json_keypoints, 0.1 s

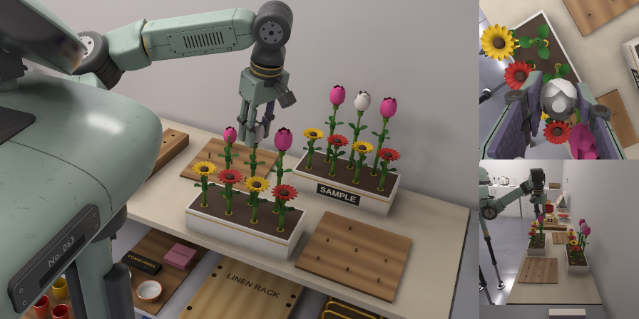R 625 -170 246, 8 10 -99, 83 -55 1, 35. Base. Camera -278 -447 799, 79 27 -55, 35 -94 4
{"arm": {"points": [615.2, -182.2, 365.4, 602.1, -154.4, 246.1, 648.3, -184.9, 246.8]}, "base": [0.0, 0.0, 0.000]}

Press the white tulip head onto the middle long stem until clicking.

{"arm": {"points": [616.2, -182.5, 358.3, 605.2, -156.4, 239.2, 645.8, -183.3, 239.5]}}
